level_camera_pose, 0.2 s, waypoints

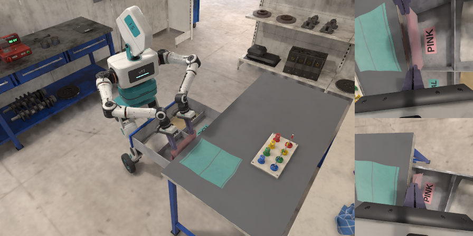R -46 1184 1015, 27 93 -23, -72 36 60, 2. L 68 1184 1150, 27 94 -23, -72 35 60, 2. Base. Camera 2052, -2 67 74, 100 2 0
R489796504527593477428536560002 L517796538527594477428535560002 B500500500

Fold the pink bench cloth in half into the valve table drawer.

R490799503528593477428536559002 L518799537528593477428536560001
